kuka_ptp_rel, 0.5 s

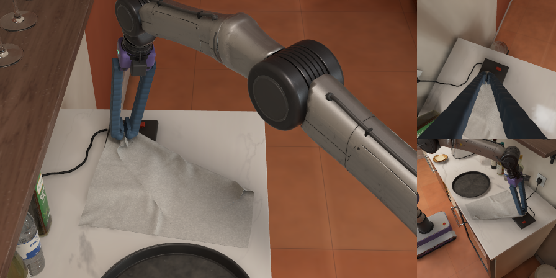R joints 48 71 32 0 59 26, 777 -820 976, 21 -22 -95, -95 -29 -14, 2. Torso joints 266. Camera 508 482 2085, 3 -75 -66, -100 -3 -1

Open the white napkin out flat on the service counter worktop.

PTP_REL {A1 0.13, A2 0.67, A3 -0.26, A4 -0.13, A5 -1.30, A6 0.48}
GRIP(0.0)
